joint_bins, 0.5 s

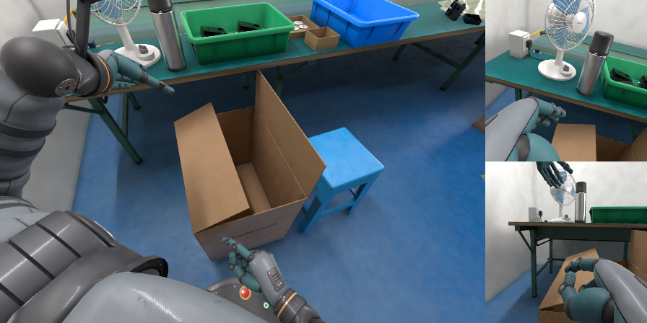R joints -9 39 -62 120 -150 5 -163, 178 96 622, -12 76 -64, 73 50 46, 0, tips 33 78 94, 29 110 121, 5 40 64, -10 38 59, -22 37 55. L joints -17 67 54 139 51 -95 106, 386 389 921, 70 -23 -68, -30 -95 1, 96, tips 15 12 123, 21 -106 124, 4 -106 125, -13 -107 122, -28 -104 102. Torso joints 530. Camera 117 35 1162, 53 27 -80, 45 -89 0

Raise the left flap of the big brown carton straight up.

163 102 102 45 143 85 142 0 128 128 128 128 128 128 128 128 128 128 128 128 128 128 128 128 128 128 128 128 128 128 255 128 128 128 128 128 128 128 128 128 128 128 128 128 128 128 128
